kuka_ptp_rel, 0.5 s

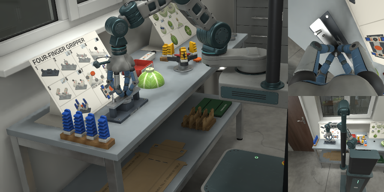R joints -20 -37 32 83 0 65 138, 458 430 85, 0 0 -100, 17 -99 0, 20, tips 0 -20 155, 19 0 156, 0 19 157, -20 0 157. Torso joints 461. Base. Camera -386 1677 706, 47 -79 -40, -87 -48 -9

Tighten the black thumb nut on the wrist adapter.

PTP_REL {A1 0.66, A2 -0.86, A3 0.52, A4 -1.04, A5 0.05, A6 0.89, A7 12.73}
GRIP(28.6)
SET_thumb({thumb_x 0.0, thumb_y -28.3, thumb_z 16.1})
SET_index({index_x 43.4, index_y 0.0, index_z 31.3})
SET_middle({middle_x 1.0, middle_y 44.3, middle_z 30.4})
SET_ring({ring_x -45.2, ring_y 0.0, ring_z 31.3})
SET_torso({t1 -0.9})
